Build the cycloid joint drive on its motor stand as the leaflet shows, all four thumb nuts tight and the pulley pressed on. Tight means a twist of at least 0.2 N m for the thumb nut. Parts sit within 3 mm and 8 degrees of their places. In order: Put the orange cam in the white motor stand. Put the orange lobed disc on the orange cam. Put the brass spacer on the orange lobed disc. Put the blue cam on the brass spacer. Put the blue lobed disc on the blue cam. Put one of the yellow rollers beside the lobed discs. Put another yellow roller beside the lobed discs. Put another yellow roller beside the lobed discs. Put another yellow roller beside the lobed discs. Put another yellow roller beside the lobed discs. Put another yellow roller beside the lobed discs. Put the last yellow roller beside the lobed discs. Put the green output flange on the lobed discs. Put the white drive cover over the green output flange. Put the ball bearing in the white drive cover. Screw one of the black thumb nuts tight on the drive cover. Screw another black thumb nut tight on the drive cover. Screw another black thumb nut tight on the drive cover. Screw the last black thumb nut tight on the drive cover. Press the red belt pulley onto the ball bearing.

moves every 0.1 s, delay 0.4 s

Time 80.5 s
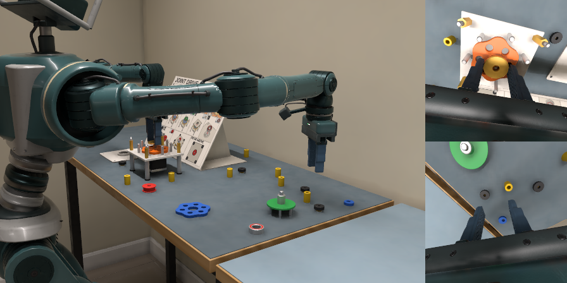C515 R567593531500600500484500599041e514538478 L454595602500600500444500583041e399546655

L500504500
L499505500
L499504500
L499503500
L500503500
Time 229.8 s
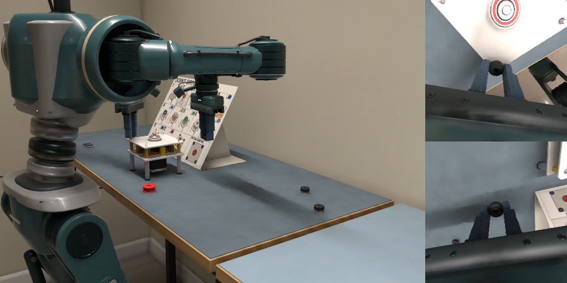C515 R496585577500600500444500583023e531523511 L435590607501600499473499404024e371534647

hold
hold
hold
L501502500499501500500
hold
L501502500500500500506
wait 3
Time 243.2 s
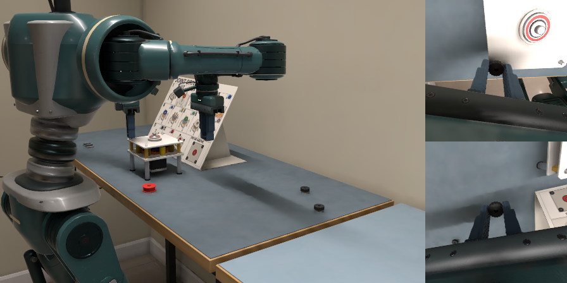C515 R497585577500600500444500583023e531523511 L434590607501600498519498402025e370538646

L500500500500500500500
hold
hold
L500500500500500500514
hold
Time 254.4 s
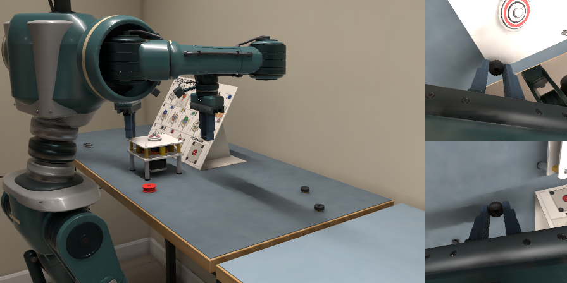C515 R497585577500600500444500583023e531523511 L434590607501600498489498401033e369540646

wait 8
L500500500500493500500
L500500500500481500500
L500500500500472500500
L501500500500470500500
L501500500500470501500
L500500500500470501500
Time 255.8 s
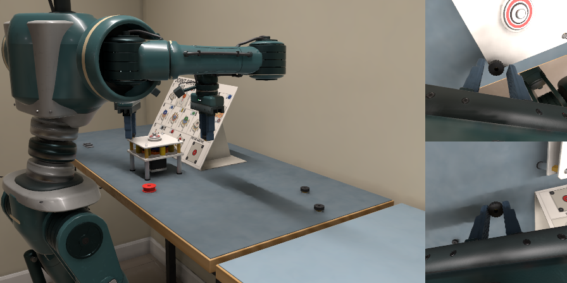C515 R497585577500600500444500583023e531523511 L434590607501600498502498400039e369541646

L500500500500470500500
L500500500500469500500
L500500500500469500500
L500500501500470500500
L500500501500470500500
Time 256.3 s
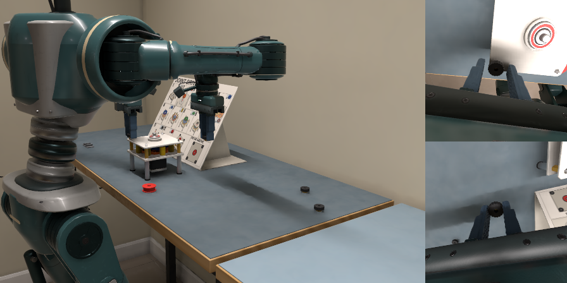C515 R497585577500600500444500583023e531523511 L434590607501600499556498417039e370543645

L500500500500470501500
L500500499499470501500
L500500500499470500500
L500500501500470500500
L499500500500470500500
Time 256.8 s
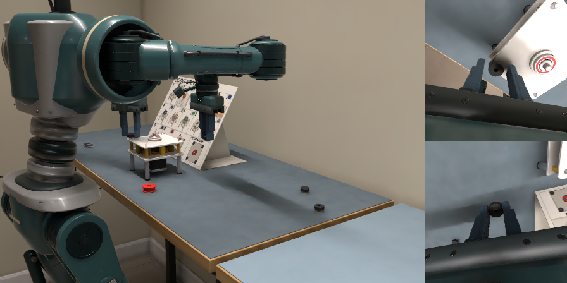C515 R497585577500600500444500583023e531523511 L434590607501600500593499462039e370545645

L500500499500469500500
L500500500500469501500
L500500500500470501500
L500501500500470500500
L500500500500470500500
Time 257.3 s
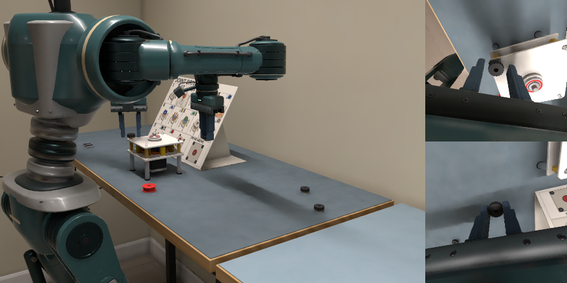C515 R497585577500600500444500583023e531523511 L434590607502600500598499520039e369547644

L500500500500470500500
L500500500500470501500
L500500500500469501500
L500500500500469500500
L500500499500470500500
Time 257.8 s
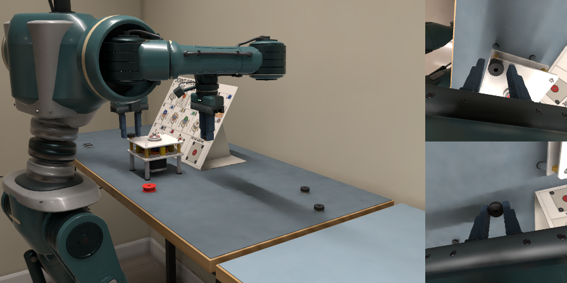C515 R497585577500600500444500583023e531523511 L435590607501600500571499570039e370549643

L500500499499470500500
L500500500500477500500
L500500500500489500500
L500500500
hold
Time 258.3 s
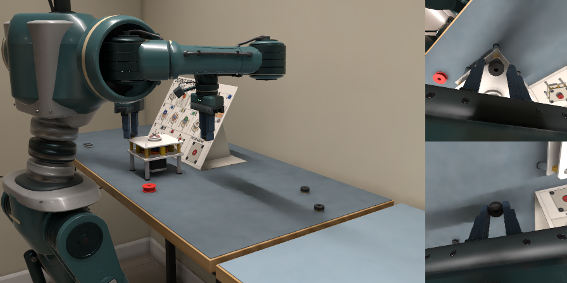C515 R497585577500600500444500583023e531523511 L435590606500600500521500598039e370551642

hold
hold
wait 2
L500500500500500500497
hold
L500500500500500500497
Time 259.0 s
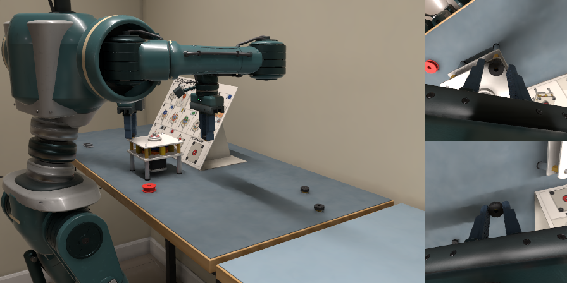C515 R497585577500600500444500583023e531523511 L435590606500600500511500599039e370552642

hold
L500500500500500500497
hold
L500500500500500500497
hold
L500500500500500500497
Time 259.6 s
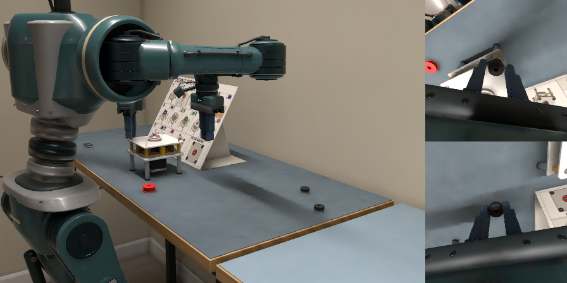C515 R497585577500600500444500583023e531523511 L435590606500600500511500599029e370552642

hold
L500500500500500500497
hold
L500500500500500500497
hold
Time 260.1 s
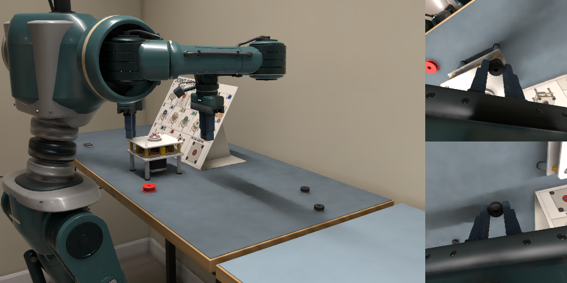C515 R497585577500600500444500583023e531523511 L435590606500600500511500599025e370552642

hold
L500500500500500500497
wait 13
L500500500500509500500
L500500500500525500500
L500500500500536500500
L500500500500539500500
L500500500500539499500
L500500500501539499500
L500500500501539500500
L500500500500539500500
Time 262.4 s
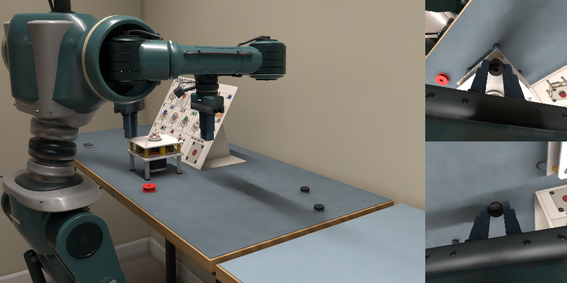C515 R497585577500600500444500583023e531523511 L435590606500600500549500587025e370550643

L500500500500539499500
L500500500500539499500
L500500500500540500500
L500500500500539500500
L500500500500539499500
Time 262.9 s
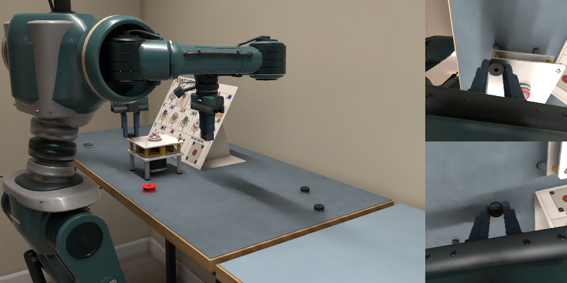C515 R497585577500600500444500583023e531523511 L434590606501600500595499531025e370547644

L500500500500539499500
L500500500500539499500
L500500500500539499500
L500500500500540499500
L500500500500539499500
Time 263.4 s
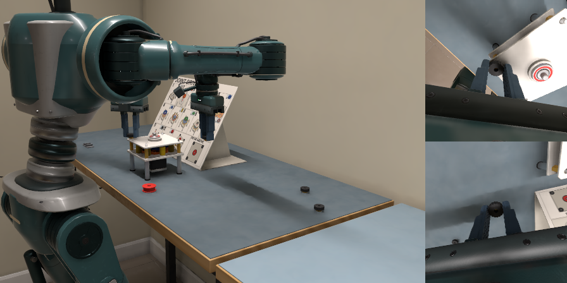C515 R497585577500600500444500583023e531523511 L434590607501600499591498458024e370545644

L500500500500539500500
L500500500500540500500
L500500500500540499500
L500500500500530499500
L500500500500514500500
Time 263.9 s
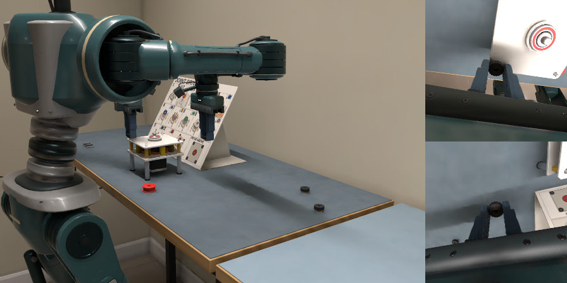C515 R497585577500600500444500583023e531523511 L434590607501600498538498408024e370543645

hold
hold
L500500500500500500514
hold
hold
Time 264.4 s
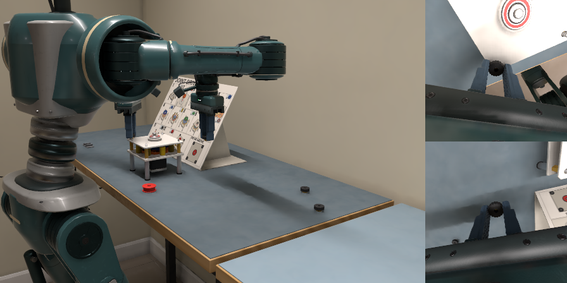C515 R497585577500600500444500583023e531523511 L435590607501600498489498401024e370542645

hold
hold
hold
hold
hold
